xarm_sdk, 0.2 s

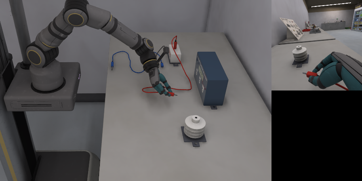R 568 -157 67, 69 -31 -66, -41 -91 0, 2, tips 13 29 104, 13 49 105, 6 38 54. Base. Camera 400 -1122 791, 3 80 -59, 100 -3 1
arm.set_servo_cartesian([568.4, -157.3, 67.4, 179.9, -49.1, -24.1])
arm.set_gripper_position(23)
arm.move_thumb(12.9, 28.5, 104.0)
arm.move_index(13.5, 49.1, 104.8)
arm.move_middle(5.7, 37.6, 54.4)
base.move(0.0, 0.0, 0.0)

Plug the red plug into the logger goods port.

arm.set_servo_cartesian([607.3, -126.0, 55.1, 180.0, -48.6, -8.2])
arm.set_gripper_position(0)
arm.move_thumb(13.9, 36.5, 102.0)
arm.move_index(14.5, 42.1, 102.8)
arm.move_middle(5.7, 37.6, 54.2)
